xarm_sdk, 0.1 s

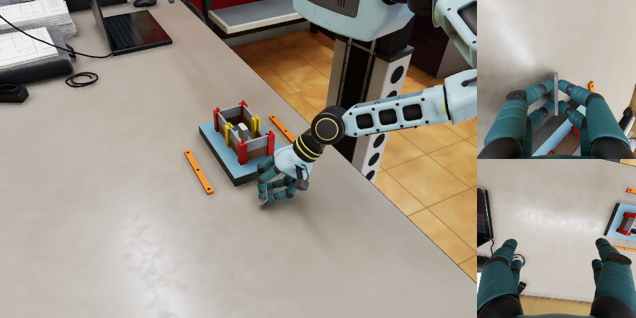R 383 -359 313, 0 0 -100, 0 100 0, 112, tips 19 -66 131, 19 66 131, -19 66 131, -19 -66 131. L 464 204 31, 46 -33 -82, 68 -47 57, 1, tips 19 8 130, 19 -9 131, -19 -8 131, -19 8 131. Camera 869 690 680, -42 -62 -66, -82 58 -2
right.set_servo_cartesian([382.5, -359.1, 313.0, -180.0, 0.0, 180.0])
right.set_gripper_position(850)
right.move_thumb(18.6, -65.9, 131.1)
right.move_index(18.6, 65.7, 131.2)
right.move_middle(-18.6, 65.7, 131.2)
right.move_ring(-18.6, -65.7, 131.2)
left.set_servo_cartesian([463.5, 204.4, 31.0, 145.5, 0.1, 55.0])
left.set_gripper_position(5)
left.move_thumb(18.6, 7.8, 130.3)
left.move_index(18.6, -9.0, 130.7)
left.move_middle(-18.6, -8.5, 130.8)
left.move_ring(-18.6, 8.3, 130.6)

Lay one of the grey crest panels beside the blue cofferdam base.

right.set_servo_cartesian([382.3, -359.2, 312.9, -180.0, 0.0, 180.0])
right.move_thumb(18.6, -65.8, 131.2)
left.set_servo_cartesian([462.8, 204.5, 24.8, 145.3, 0.0, 55.0])
left.set_gripper_position(0)
left.move_thumb(18.6, -1.8, 125.9)
left.move_index(18.6, 6.1, 123.6)
left.move_middle(-18.6, 7.3, 122.7)
left.move_ring(-18.6, -6.8, 122.9)
